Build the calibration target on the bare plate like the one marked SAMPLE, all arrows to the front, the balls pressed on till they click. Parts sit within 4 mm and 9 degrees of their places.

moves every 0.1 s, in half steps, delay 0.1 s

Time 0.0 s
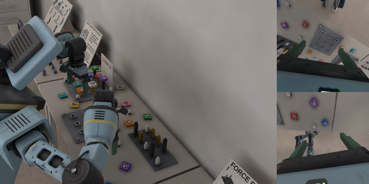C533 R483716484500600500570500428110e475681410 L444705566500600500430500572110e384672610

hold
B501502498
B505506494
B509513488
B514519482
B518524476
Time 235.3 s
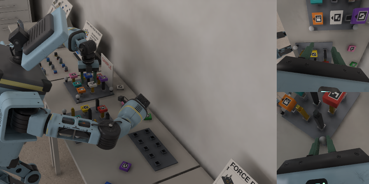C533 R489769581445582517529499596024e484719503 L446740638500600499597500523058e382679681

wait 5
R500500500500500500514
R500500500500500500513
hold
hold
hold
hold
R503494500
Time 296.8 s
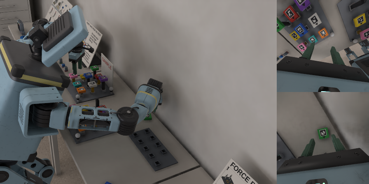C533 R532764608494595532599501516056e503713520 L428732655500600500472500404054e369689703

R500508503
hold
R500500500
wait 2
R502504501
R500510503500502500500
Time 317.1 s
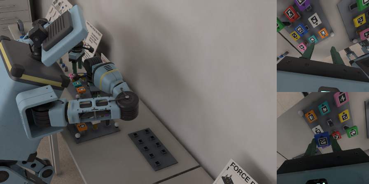C533 R460735584501600500472500596043e503692520 L428732655500600501472500404054e369689703

R471500536502474501500
R477500528500480500500
R484500518500486500500
R492500511500492500500
hold
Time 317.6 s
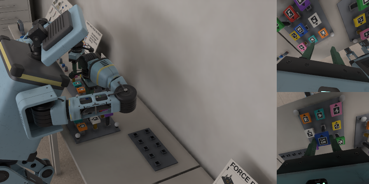C533 R453735592500600500453500588043e501692532 L428732655500600500472500404054e369689703

hold
hold
R500506500
R500516500
R500530500
R500542500
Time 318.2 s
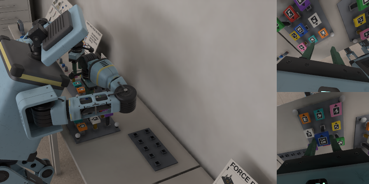C533 R453737593500600500453500588043e501693533 L428732655500600500472500404054e369689703

R500548500
R501546498
R500534500502498501500
R500520500
R500508500500500500500
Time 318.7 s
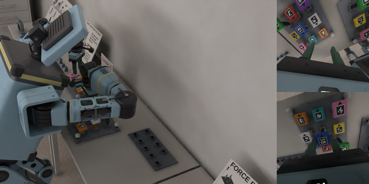C533 R453748593500600500452500588043e501700532 L428732655500600500472500404054e369689703

hold
hold
hold
R500502500
R501504498
R501506498498500499500
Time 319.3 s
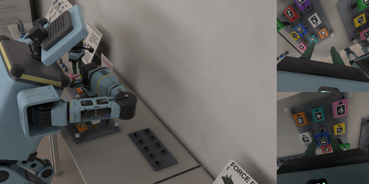C533 R453750593500600500452500588043e501701532 L428732655500600500472500404054e369689703

R500506500
hold
R500504500
R500504500
R500506500
